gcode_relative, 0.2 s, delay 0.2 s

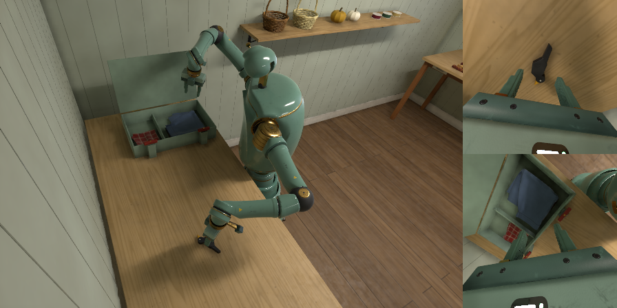R 423 -116 316, 7 -15 -99, -96 26 -11, 55. L 301 565 82, 12 -7 -99, 53 84 0, 65. Base. Camera 344 1116 1103, -9 -71 -70, -99 4 10

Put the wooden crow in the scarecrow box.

T2 G91 G1 X1.7 Y-2.1 Z-18.1
